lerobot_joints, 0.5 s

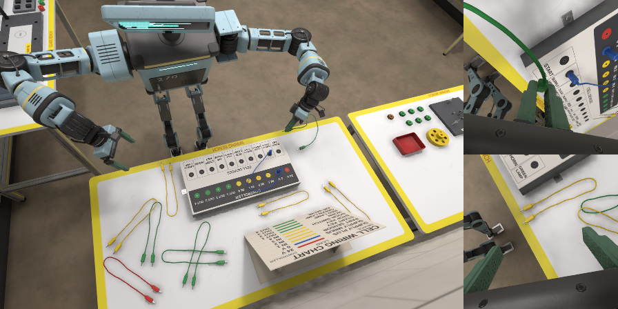R joints -10 117 43 114 126 -59 -37, 473 -271 213, 15 45 -88, 95 -31 0, 110. L joints 114 80 -83 98 -68 75 -117, 491 419 132, 16 -43 -89, 70 -58 41, 12. Torso joints 381. Base. Camera 988 -89 1056, -42 20 -88, 32 95 7
{"right_j1.pos": -10.2, "right_j2.pos": 116.7, "right_j3.pos": 42.7, "right_j4.pos": 113.9, "right_j5.pos": 125.7, "right_j6.pos": -59.0, "right_j7.pos": -37.1, "right_grip.pos": 100, "left_j1.pos": 113.7, "left_j2.pos": 79.9, "left_j3.pos": -83.3, "left_j4.pos": 97.6, "left_j5.pos": -68.4, "left_j6.pos": 75.2, "left_j7.pos": -117.4, "left_grip.pos": 11, "t1.pos": 381.5, "forward.pos": 0.0, "left.pos": 0.0, "turn_left.pos": 0.0}

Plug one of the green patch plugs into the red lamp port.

{"right_j1.pos": -10.1, "right_j2.pos": 116.7, "right_j3.pos": 42.7, "right_j4.pos": 113.9, "right_j5.pos": 125.7, "right_j6.pos": -59.1, "right_j7.pos": -37.1, "right_grip.pos": 100, "left_j1.pos": 115.0, "left_j2.pos": 80.1, "left_j3.pos": -81.5, "left_j4.pos": 110.5, "left_j5.pos": -80.4, "left_j6.pos": 71.9, "left_j7.pos": -119.4, "left_grip.pos": 0, "t1.pos": 381.5, "forward.pos": -0.1, "left.pos": -0.1, "turn_left.pos": 0.0}
